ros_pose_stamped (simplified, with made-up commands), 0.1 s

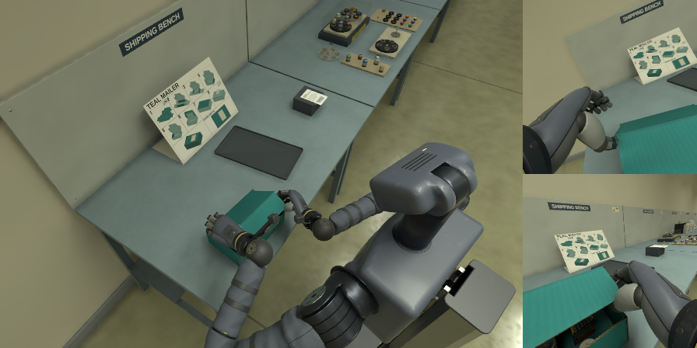R 493 -36 116, 73 36 -58, 63 -68 37, 0, tips 21 44 123, 20 63 126, 4 52 124, -12 53 121, -27 55 109. L 492 183 200, 47 -19 -86, -87 -28 -41, 58, tips 5 -11 123, 21 -84 125, 4 -84 125, -13 -85 122, -27 -87 110. Base. Camera -2 478 1152, 47 -43 -77, -68 -74 -1
right_pose: {position: {x: 0.4929, y: -0.0363, z: 0.1159}, orientation: {x: 0.793, y: 0.402, z: 0.457, w: 0.003}}
right_gripper: {position: 0.0000}
right_thumb: {thumb_x: 0.0211, thumb_y: 0.0436, thumb_z: 0.1228}
right_index: {index_x: 0.0205, index_y: 0.0635, index_z: 0.1262}
right_middle: {middle_x: 0.0040, middle_y: 0.0521, middle_z: 0.1244}
right_ring: {ring_x: -0.0120, ring_y: 0.0532, ring_z: 0.1211}
right_little: {little_x: -0.0272, little_y: 0.0549, little_z: 0.1092}
left_pose: {position: {x: 0.4920, y: 0.1831, z: 0.2000}, orientation: {x: -0.758, y: 0.597, z: -0.253, w: 0.071}}
left_gripper: {position: 0.0578}
left_thumb: {thumb_x: 0.0051, thumb_y: -0.0113, thumb_z: 0.1234}
left_index: {index_x: 0.0205, index_y: -0.0843, index_z: 0.1252}
left_middle: {middle_x: 0.0042, middle_y: -0.0839, middle_z: 0.1250}
left_ring: {ring_x: -0.0125, ring_y: -0.0849, ring_z: 0.1216}
left_little: {little_x: -0.0271, little_y: -0.0869, little_z: 0.1095}
base: {forward: 0.0000, left: 0.0000, turn_left: 0.000}

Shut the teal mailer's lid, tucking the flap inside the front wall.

right_pose: {position: {x: 0.4921, y: -0.0334, z: 0.1155}, orientation: {x: 0.792, y: 0.405, z: 0.457, w: -0.001}}
right_thumb: {thumb_x: 0.0180, thumb_y: 0.0446, thumb_z: 0.1223}
right_index: {index_x: 0.0205, index_y: 0.0565, index_z: 0.1242}
right_middle: {middle_x: 0.0040, middle_y: 0.0517, middle_z: 0.1242}
right_ring: {ring_x: -0.0120, ring_y: 0.0522, ring_z: 0.1211}
right_little: {little_x: -0.0272, little_y: 0.0539, little_z: 0.1092}
left_pose: {position: {x: 0.4772, y: 0.1328, z: 0.1984}, orientation: {x: -0.717, y: 0.672, z: -0.155, w: 0.097}}
left_gripper: {position: 0.0595}
left_thumb: {thumb_x: 0.0147, thumb_y: -0.0091, thumb_z: 0.1239}
left_index: {index_x: 0.0205, index_y: -0.0844, index_z: 0.1252}
left_middle: {middle_x: 0.0042, middle_y: -0.0840, middle_z: 0.1248}
left_ring: {ring_x: -0.0126, ring_y: -0.0843, ring_z: 0.1216}
left_little: {little_x: -0.0270, little_y: -0.0869, little_z: 0.1095}
